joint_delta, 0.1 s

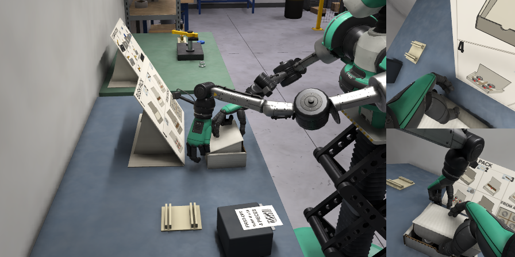R joints 42 36 -55 117 17 -68 72, 504 -22 77, 18 33 -93, 98 -2 18, 71, tips 15 3 124, 24 86 125, 7 92 124, -9 40 61, -21 40 56. L joints 73 -1 -58 42 39 -94 95, 610 23 43, -21 -37 -91, -45 -79 42, 40, tips 14 -20 124, 23 -74 125, 6 -74 125, -10 -41 65, -21 -39 59. Torso joints 288. Base. Camera 712 1135 717, -6 -88 -47, -100 8 -1

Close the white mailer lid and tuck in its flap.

R502498502496526488496498t500500500i500505501m499500501r500500500l500500500 L500499499500500501499505t497505500i500500500m500499500r500500500l500500500 B500500500
